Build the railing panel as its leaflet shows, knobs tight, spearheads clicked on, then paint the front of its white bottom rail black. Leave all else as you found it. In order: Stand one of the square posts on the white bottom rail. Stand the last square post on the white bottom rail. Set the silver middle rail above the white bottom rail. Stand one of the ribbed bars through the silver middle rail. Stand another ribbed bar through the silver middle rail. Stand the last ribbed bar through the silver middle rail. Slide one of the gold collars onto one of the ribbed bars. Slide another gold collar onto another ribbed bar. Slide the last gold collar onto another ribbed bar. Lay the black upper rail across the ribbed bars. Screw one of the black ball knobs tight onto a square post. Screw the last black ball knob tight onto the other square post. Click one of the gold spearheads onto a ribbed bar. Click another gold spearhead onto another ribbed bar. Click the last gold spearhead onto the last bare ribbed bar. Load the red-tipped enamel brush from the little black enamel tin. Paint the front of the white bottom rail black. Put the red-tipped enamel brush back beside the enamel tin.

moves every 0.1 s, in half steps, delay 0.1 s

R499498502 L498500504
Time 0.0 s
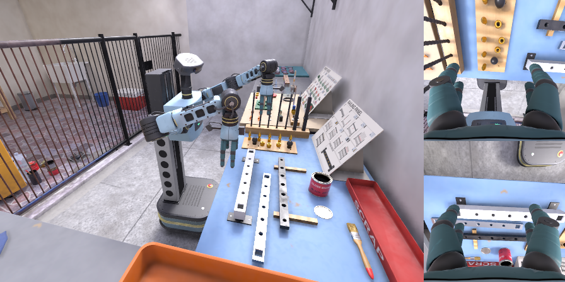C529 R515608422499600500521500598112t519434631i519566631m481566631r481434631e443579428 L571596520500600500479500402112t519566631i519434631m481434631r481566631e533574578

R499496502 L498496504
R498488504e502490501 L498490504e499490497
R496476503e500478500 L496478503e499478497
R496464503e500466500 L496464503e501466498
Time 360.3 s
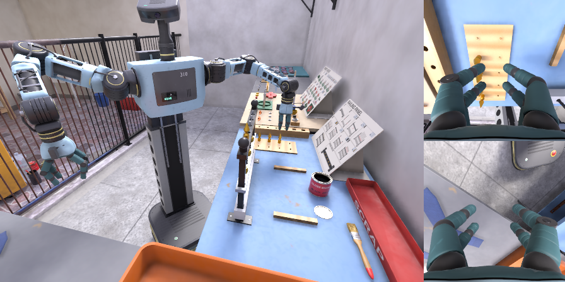C529 R383599384500600501593499536059t519462631i519537631m481537631r481463631e343517443 L598620513499600499473499404029t518522631i519477631m481477631r481523631e551544569

L532562558
L517554530
L507536512
hold
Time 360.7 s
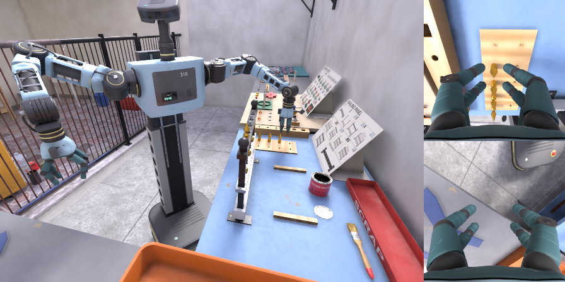C529 R383599384500600501593500536059t519462631i519537631m481537631r481463631e343517443 L603630522499600500473500404029t518522631i519477631m481477631r481523631e551544569

hold
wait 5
L497500501
L496500498
hold
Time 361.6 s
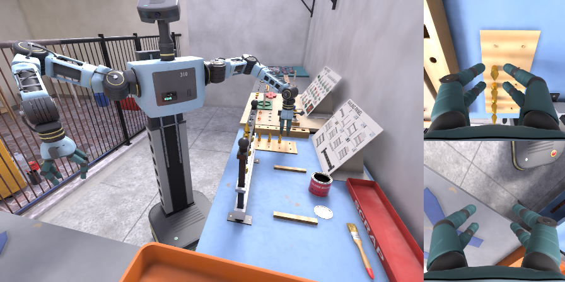C529 R383599384500600501593500536059t519462631i519537631m481537631r481463631e343517442 L603632522500600500473500404029t518522631i519477631m481477631r481523631e551544568

hold
hold
hold
L500518500
L500536500500498500500e511510490
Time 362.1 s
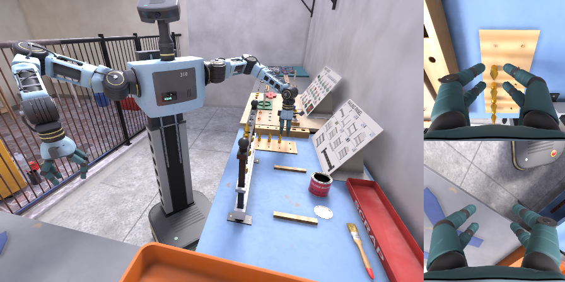C529 R383599384500600501593500536059t519462631i519537631m481537631r481463631e343517443 L603632522500600500473500404029t518522631i519477631m481477631r481523631e551544568

L500552500
L500558500
L500556500
L500550500
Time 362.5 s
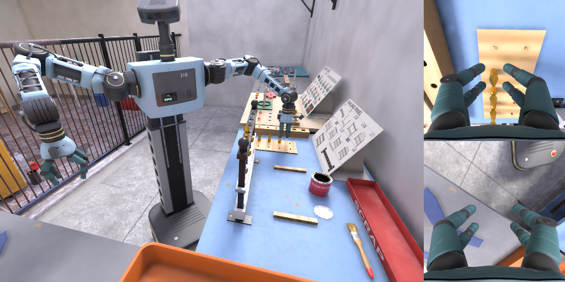C529 R383599384500600501593500536059t519462631i519537631m481537631r481463631e343517443 L603638522500600500474500403029t518522631i519477631m481477631r481523631e553546566

L498534499
L498518499
hold
hold
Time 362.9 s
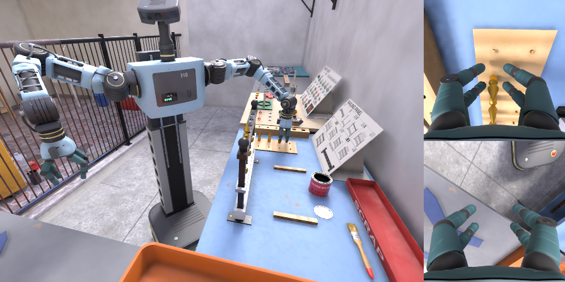C529 R383599384500600501593500536059t519462631i519537631m481537631r481463631e343517443 L603645522500600500474500403029t518522631i519477631m481477631r481523631e556546563

L499500502
Lt500494500i500505500m500504500r500495500
hold
Lt500494500m500504500r500495500
Lt500494500i500505500m500504500r500495500
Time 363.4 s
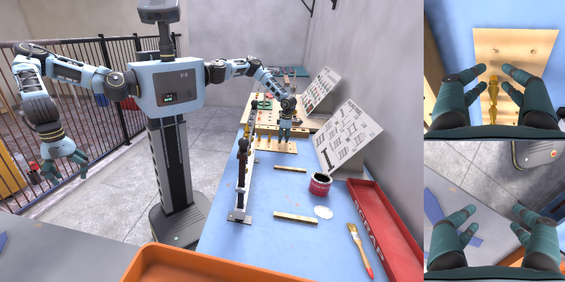C529 R383599384500600501593500536059t519462631i519537631m481537631r481463631e343517443 L603645522500600500474500403022t518518631i519480631m481479631r481520631e556546563

Lt500494500i500505500m500504500r500495500
Lt500494500i500505500m500504500r500495500
Lt500494500i500505500m500504500r500495500
Lt500494500i500505500m500504500r500495500
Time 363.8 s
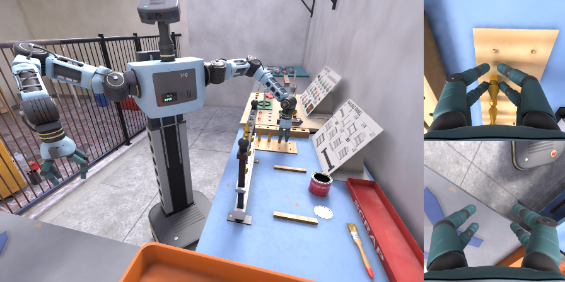C529 R383599384500600501593500536059t519462631i519537631m481537631r481463631e343517443 L603645522500600500474500403009t518511631i519486631m481484631r481514631e556546563

Lt500495499i500505500m500504500r500495500
Lt500497500i500505500m500499500r500500499
Li500505500m500499500r500501500
Lt500499500i500505500
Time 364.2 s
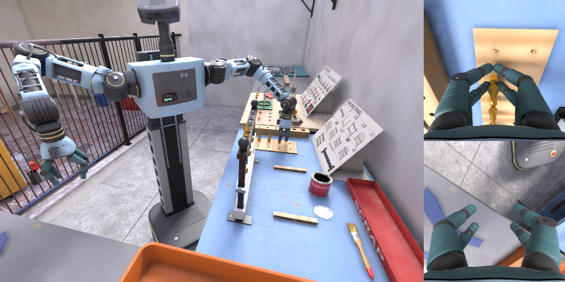C529 R383599384500600501593500536059t519462631i519537631m481537631r481463631e343517443 L603645522500600500474500403000t518505631i519491631m481486631r481512631e556546563

Lt500497498i500504498m500505498r500495498
Lt500495497i500506496m500508497r500492497
hold
Li500506497m500507498r500493498
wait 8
L499498502
L499488502
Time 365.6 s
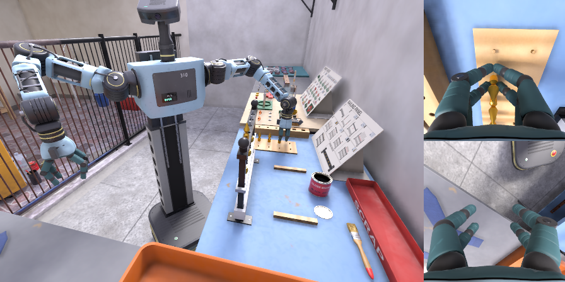C529 R383599384500600501593500536059t519462631i519537631m481537631r481463631e343517443 L603645522500600500474500403000t518504630i519492631m481487631r481511631e556546563

L499476502
L498460499
L498450499
L498452499
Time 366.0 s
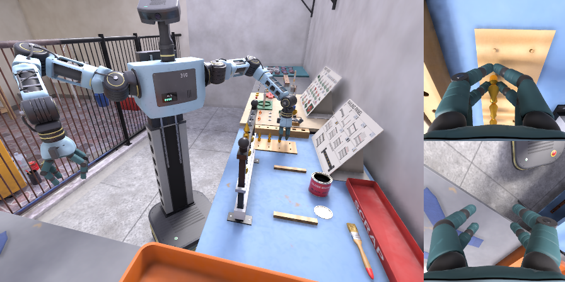C529 R383599384500600501593500536059t519462631i519537631m481537631r481463631e343517443 L603643522500600500474500403000t518504630i519492631m481487631r481511631e555546564

L499460502
L499474502
hold
hold
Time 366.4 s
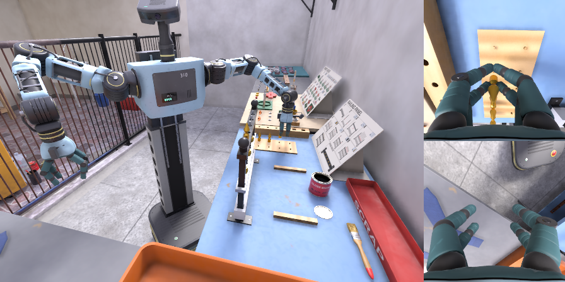C529 R383599384500600501593500536059t519462631i519537631m481537631r481463631e343517443 L603636522500600500474500403000t518504630i519492631m481487631r481511631e553545567

hold
hold
Re498500499 L498482499e493504505
L496462498e489502510
L490432493e477500520
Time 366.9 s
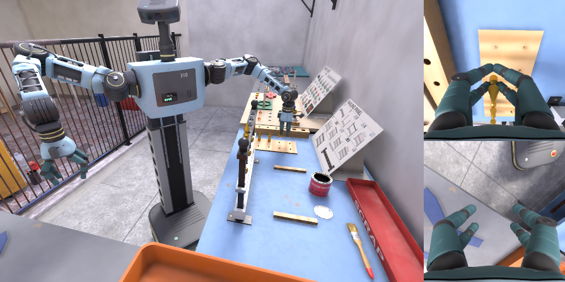C529 R383599384500600501593500536059t519462631i519537631m481537631r481463631e343517443 L603635522500600500474500403000t518504630i519492631m481487631r481511631e552545567

L481406489e474498525
L470378479
L460356472
L453340464
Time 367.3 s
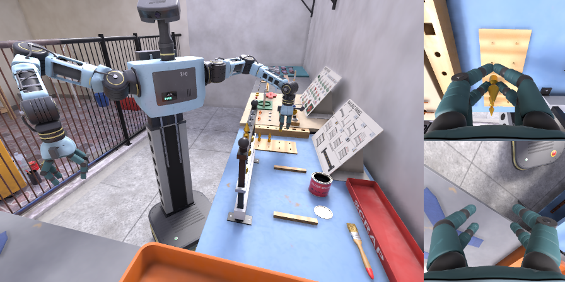C529 R383599384500600501593500536059t519462631i519537631m481537631r481463631e342517442 L601622520500600500474500403000t518504630i519492631m481487631r481511631e548544571

L447332462e487500509
L444330460
L444328460
L444328460e523480480
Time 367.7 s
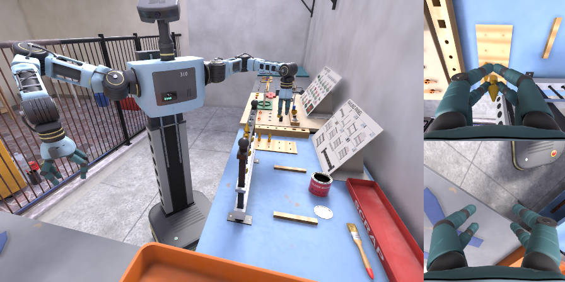C529 R383599384500600501593500536059t519462631i519537631m481537631r481463631e342517442 L594597514501600499474500403000t518504630i519492631m481487631r481511631e545544573

L443332453e532456471
L437346437e541444460
L431368416e554444442
L426402391501502503500e570464423
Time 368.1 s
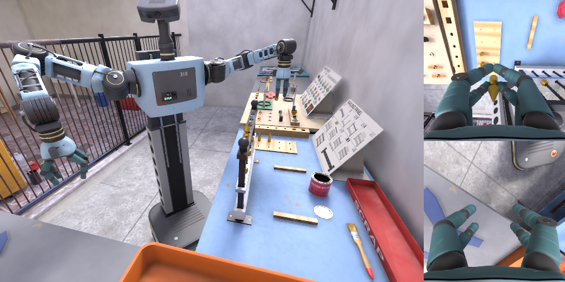C529 R383599384500600501593500536059t519462631i519537631m481537631r481463631e342517442 L587574508501600500474500403000t518504630i519492631m481487631r481511631e548539570

L424436377e584496403
L435466389e574510405
L453486413e557516419
L468498438e532502447
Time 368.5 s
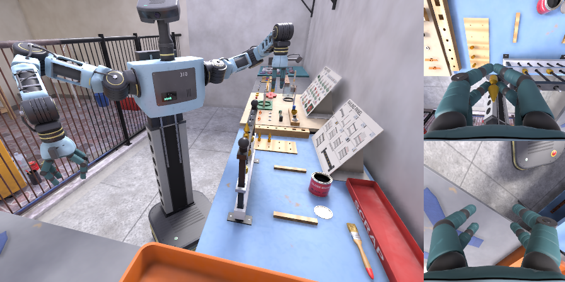C529 R383599384500600501593500536059t519462631i519537631m481537631r481463631e342517443 L575558490502600501473502404000t518504630i519492631m481487631r481511631e560535557

L472504451e517482464
L475504455e500448482
L474502452e489422486
L469500439e480396477
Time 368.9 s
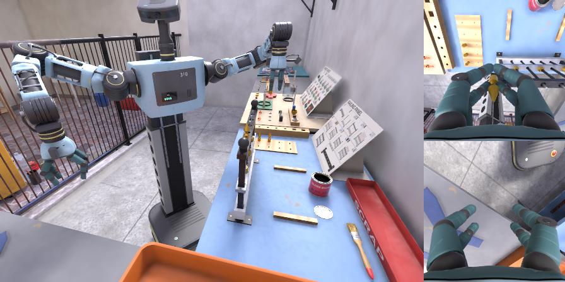C529 R383599384500600501593500536059t519462631i519537631m481537631r481463631e342517443 L570558481501600501474501404000t518504630i519492631m481487631r481511631e564533551

L457502409
L442504379
L431508356
L424510344e475398357
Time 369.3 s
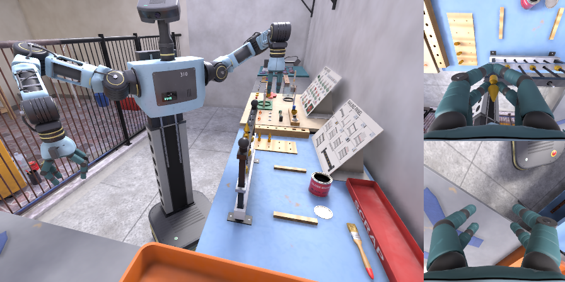C529 R383599384500600501593500536059t519462631i519537631m481537631r481463631e342517443 L565558469501600502474502404000t518504630i519492631m481487631r481511631e560514544

L421510340e480430346
L421510340e493470344
L422510343e500504343
L425510351e504530349
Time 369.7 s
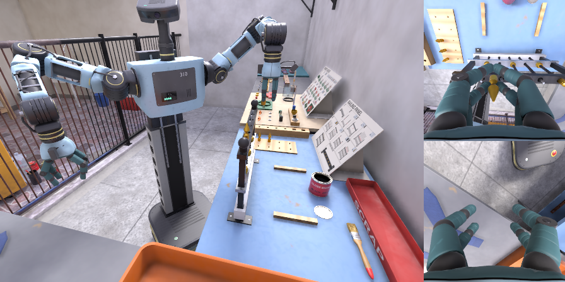C529 R383599384500600501593500536059t519462631i519537631m481537631r481463631e342517443 L555559448501600503474503404000t518504630i519492631m481487631r481511631e556500520

L431512363e503546360
L438516384e510570376
L446524414e521588401
L455530445e526594428
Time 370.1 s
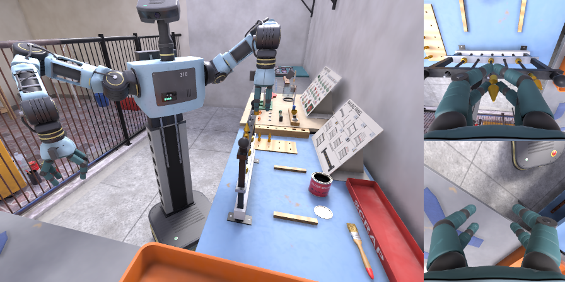C529 R383599384500600501593500536059t519462631i519537631m481537631r481463631e342517443 L543561425501600502473502404000t518504630i519492631m481487631r481511631e557505497

L466534473e523576458
L476532491e516552476
L485522499
hold
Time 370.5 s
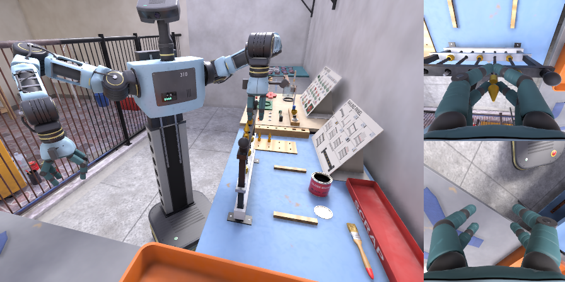C529 R383599384500600501593500536059t519462631i519537631m481537631r481463631e342517443 L536566416501600501473501404000t518504630i519492631m481487631r481511631e560517488

L497504501
hold
hold
hold
hold
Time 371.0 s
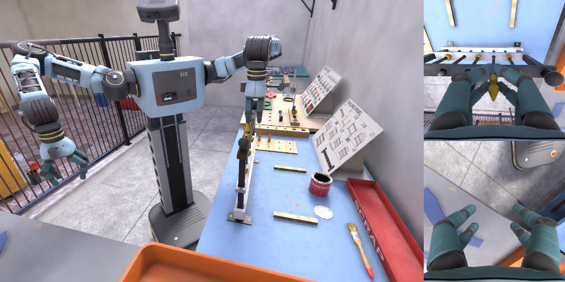C529 R383600384500600501593499536059t519462631i519537631m481537631r481463631e342517443 L535568415500600500474501404000t518504630i519492631m481487631r481511631e560519487

hold
L500498504
L502498505
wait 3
L502508505499500502500
L502518505496500503500t500493497i500511495m500511496r500488495e505500509
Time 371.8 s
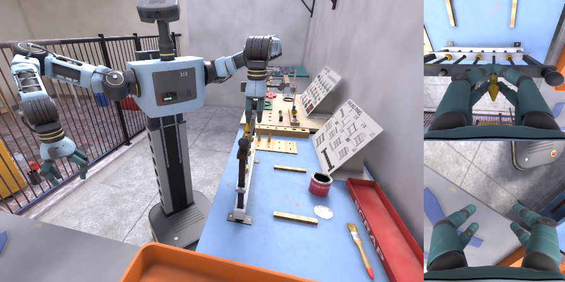C529 R383599384500600501593499536059t519462631i519537631m481537631r481463631e342517443 L535568416500600500474500404000t518504630i519492631m481487631r481511631e561519487

L502528505t500489494i500517491m500517492r500482491e505500509
L502532505t500488494i500518490m500519491r500481490e503498508
L502534505e501498503
L502532505i500518491e499496502
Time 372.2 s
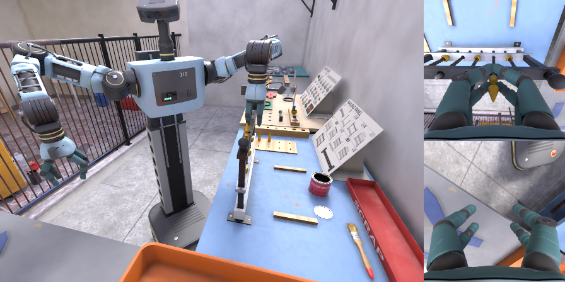C529 R383599384500600501593499536059t519462631i519537631m481537631r481463631e342517443 L535571416499600499474499404000t518503630i519493630m481488630r481509631e561519489

L501522503r500482491
L501514503
Lm500518492
hold
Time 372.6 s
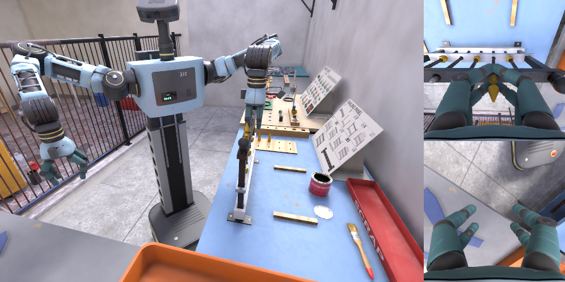C529 R383599384500600501593499536059t519462631i519537631m481537631r481463631e342517443 L535574416499600499473498404000t518503630i519493630m481488630r481509630e561518489

hold
Lt500491495i500515492m500515493r500485492
Lt500502499i500503497m500505497r500496497
Lt500515501i500490500m500494500r500508500
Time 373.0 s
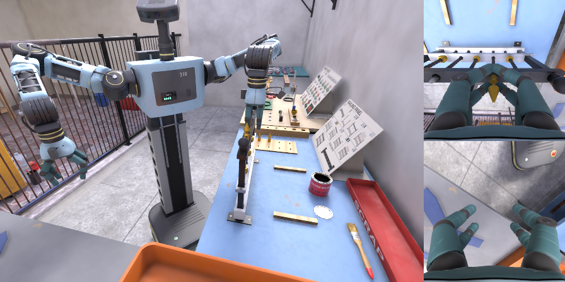C529 R383600384500600501593499536059t519462631i519537631m481537631r481463631e342517442 L535574416498600499473498404000t518504630i519493630m481488630r481510630e561518489

Lt500518501i500485501m500489501r500513501
Lm500488502r500514502
Lm500490502r500511501
Lm500496501r500504501
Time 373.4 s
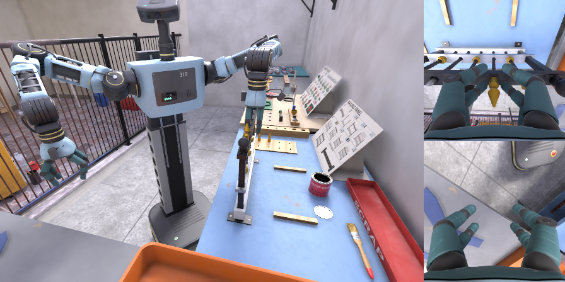C529 R383600384500600501593500536059t519462631i519537631m481537631r481463631e342517443 L535576416499600499473499404025t518521631i519480631m481478630r481522631e561518489

Lm500500501r500500501
L500488504m500502500r500498500
L501472503e491482500
L501450503
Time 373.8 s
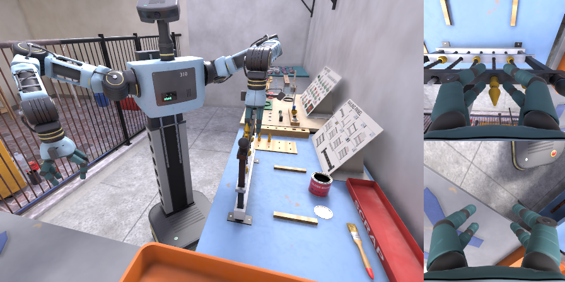C529 R383599384500600501593499536059t519462631i519537631m481537631r481463631e342517443 L535575416499600499474499404028t518522631i519478631m481477631r481524631e561518489

L501424503e488478501
L503416508e492480503
L506424516e494482508
L515450529e500478524
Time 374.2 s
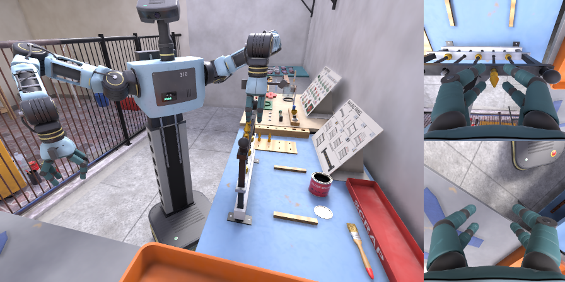C529 R383599384500600501593499536059t519462631i519537631m481537631r481463631e342517443 L535564416499600499474499404028t518522631i519478631m481477631r481523631e560515490

L522484546e508480544
L533516569
L543542591
L552560609
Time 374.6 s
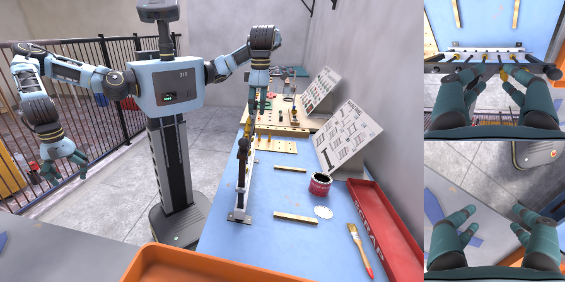C529 R383600384500600501593499536059t519462631i519537631m481537631r481463631e342517443 L539562423499600499474498404028t518522631i519478631m481477631r481523631e561512496

L558570621e539534618
L559576626e533548625
L560578629e527562628
L559580630503500499500e520582629
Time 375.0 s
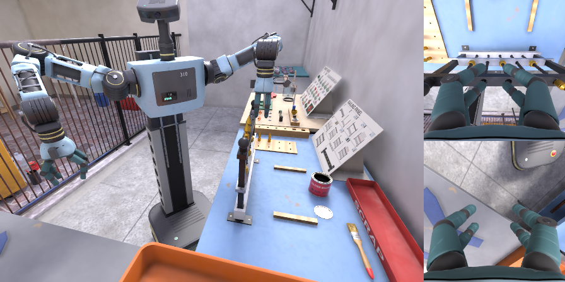C529 R383599384500600501593499536059t519462631i519537631m481537631r481463631e342517443 L548572441499600498474498404028t518522631i519478631m481477631r481523631e567517514

L559580630e510598631
L559580630
L560580629
L560580629
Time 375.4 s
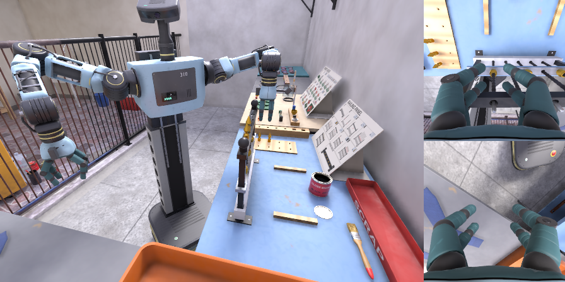C529 R383599384500600501593499536059t519462631i519537631m481537631r481463631e342517443 L557584461499600498474498404028t518522631i519478631m481477631r481523631e570531535

L559580630
L559580630e424628612
L559580630e410614599
L559580630
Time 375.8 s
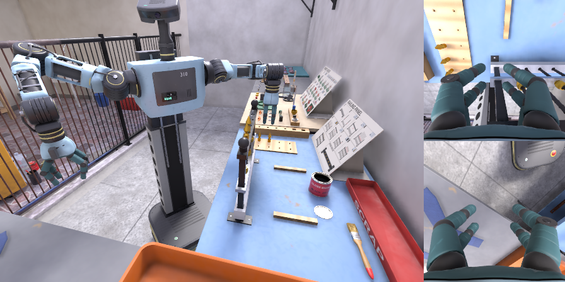C529 R383599384500600501593499536059t519462631i519537631m481537631r481463631e342517443 L567597480499600498473497404028t518522631i519478631m481477631r481523631e562552554

L560580633
L560580633505500498500
L562580634
L560580633e409546541
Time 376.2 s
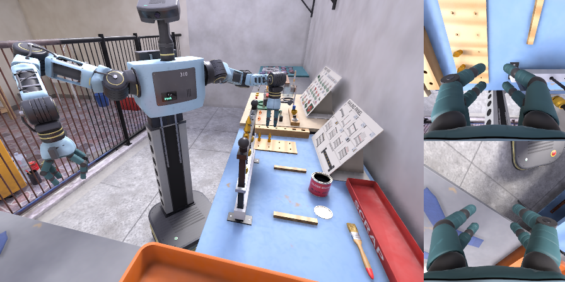C529 R383599384500600501593499536059t519462631i519537631m481537631r481463631e342517443 L576609500499600498473498404028t518522631i519478631m481477631r481523631e547566567

L561578631e418542532
L555578622e429548515
L545576601504500497500e446538507
L533572575e463528502
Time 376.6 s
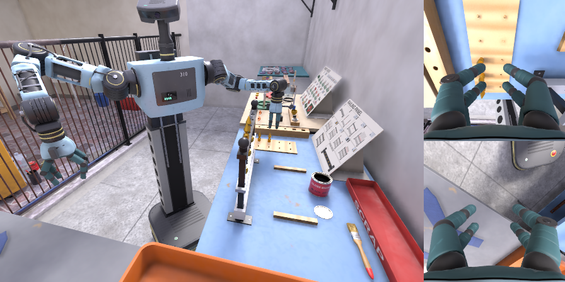C529 R383599384500600501593499536059t519462631i519537631m481537631r481463631e342517443 L585621519499600499473498404028t518522631i519478631m481477631r481523631e534573573

L520564545
L510548525
L504528511
hold
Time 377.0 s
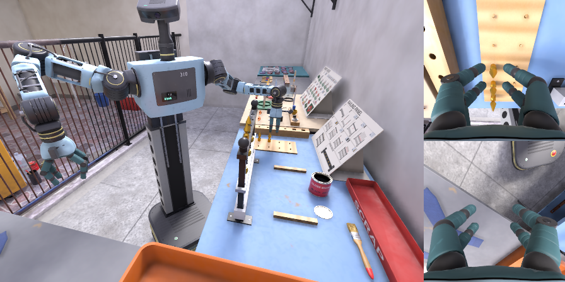C529 R383599384500600501593500536059t519462631i519537631m481537631r481463631e342517443 L589630526499600500473499404028t518522631i519478631m481477631r481523631e529577573

hold
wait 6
L499500497
hold
hold
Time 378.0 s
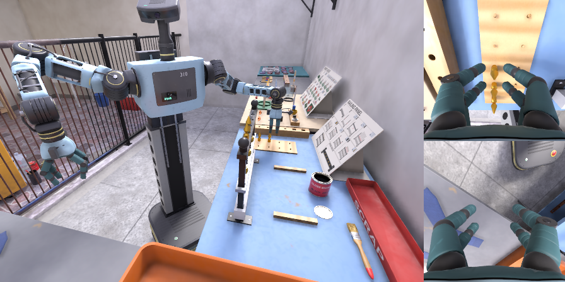C529 R383599384500600501593500536059t519462631i519537631m481537631r481463631e342517443 L589632526500600500473500404028t518522631i519478631m481477631r481523631e529577573

L500500500
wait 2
L501518503
L501536503
L501554503
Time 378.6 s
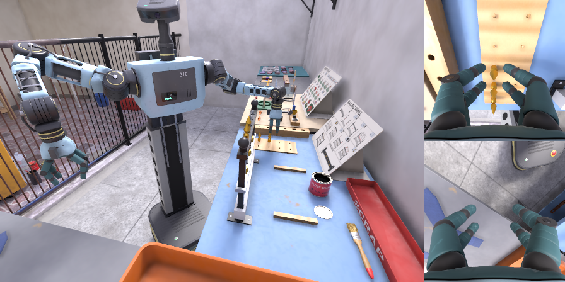C529 R383599384500600501593500536059t519462631i519537631m481537631r481463631e342517443 L589632526500600500473500404028t518522631i519478631m481477631r481523631e529577573

L501560503
L501558503
L500552500
L500536500
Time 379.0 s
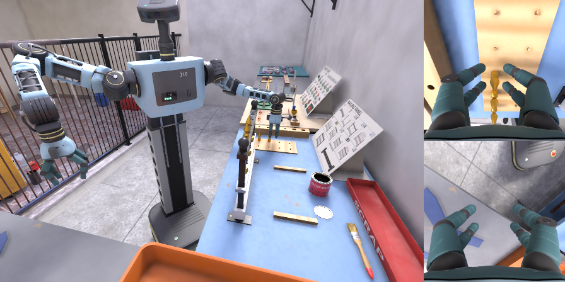C529 R383599384500600501593500536059t519462631i519537631m481537631r481463631e342517443 L589639526500600500473500404028t518522631i519478631m481477631r481523631e529578572

hold
hold
hold
hold
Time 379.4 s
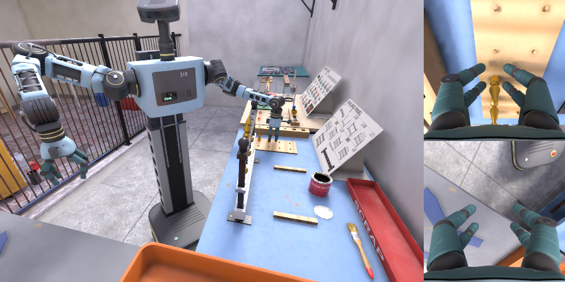C529 R383599384500600501593500536059t519462631i519537631m481537631r481463631e342517443 L589645526500600500473500404028t518522631i519478631m481477631r481523631e529579572

Lt500495500i500505500m500505500r500495500
hold
Li500505500m500505500r500495500
Lt500495500i500505500m500505500r500495500
Li500505500m500505500r500495500
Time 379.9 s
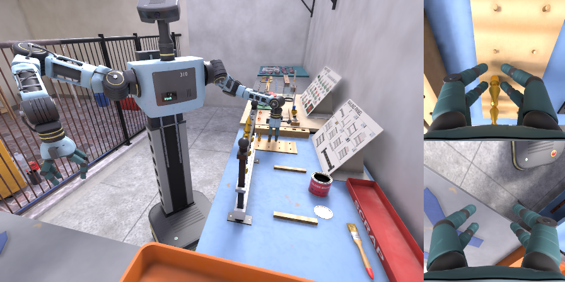C529 R383599384500600501593500536059t519462631i519537631m481537631r481463631e342517443 L589645526500600500473500404019t518518631i519482631m481482631r481518631e529579572

Lt500495500i500505500m500505500r500495500
Lt500495500i500505500m500505500r500495500
Lt500495500i500505500m500505500r500498500
Lt500495500i500505500m500501500r500501500
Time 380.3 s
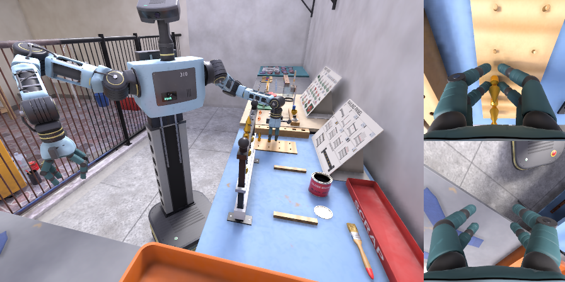C529 R383599384500600501593500536059t519462631i519537631m481537631r481463631e342517443 L589645526500600500473500404008t518512631i519488631m481487631r481514631e529579572

Lt500495500i500505500m500500499
Lt500495500i500505500m500500499
Lt500499500i500502499m500505499r500495499
Lt500498498i500505497m500509497r500492497
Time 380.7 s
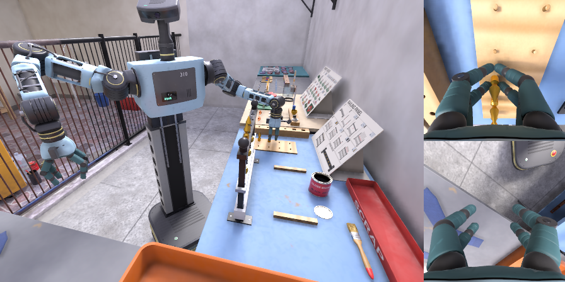C529 R383599384500600501593500536059t519462631i519537631m481537631r481463631e342517443 L589645526500600500473500404000t518506631i519493632m481487631r481515631e529579572

Lt500498498r500492497
Lt500496498i500506497m500509497r500491497
Li500506498
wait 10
L499494502
L499484502
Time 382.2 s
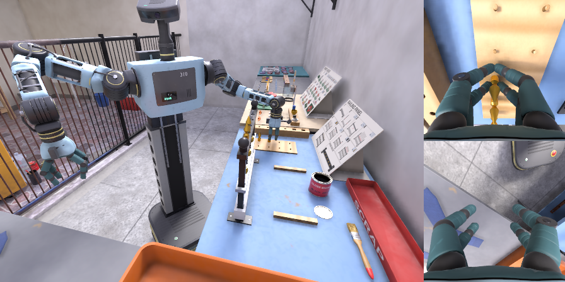C529 R383599384500600501593500536059t519462631i519537631m481537631r481463631e342517443 L589645526500600500473500404000t518506630i519494631m481489631r481512631e529579572

L500468500
L498454499
L500450500
L500456500
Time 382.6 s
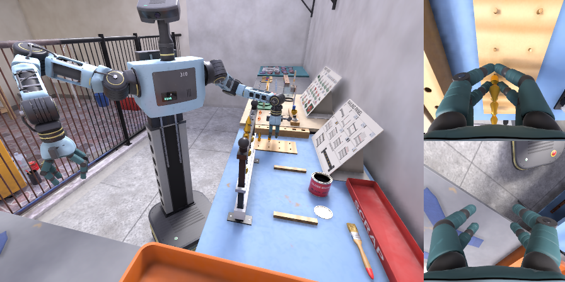C529 R383599384500600501593500536059t519462631i519537631m481537631r481463631e342517443 L589640526500600500473500404000t518506630i519494631m481489631r481512631e529578572

L500468500
L500480500
hold
hold
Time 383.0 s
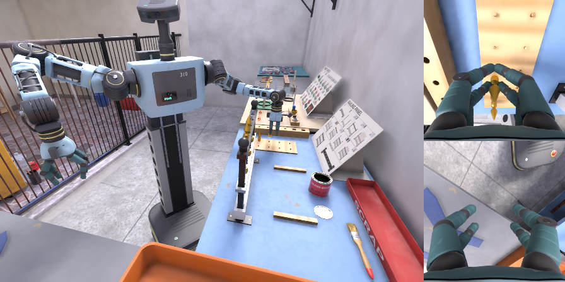C529 R383599384500600501593500536059t519462631i519537631m481537631r481463631e342517443 L589635526500600500473500404000t518506630i519494631m481489631r481512631e529577573

hold
hold
L498482499
L496462494
L490436480
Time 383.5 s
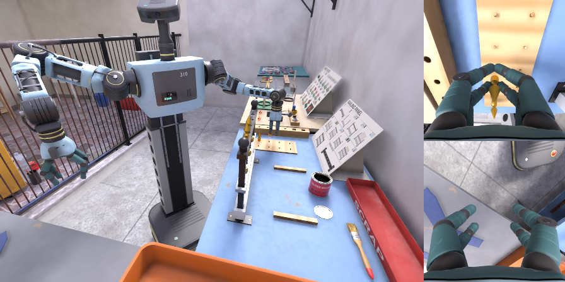C529 R383599384500600501593500536059t519462631i519537631m481537631r481463631e342517443 L589634526500600500473500404000t518506630i519494631m481489631r481512631e529577573

L478418458
L465404434
L455396414
L446392399
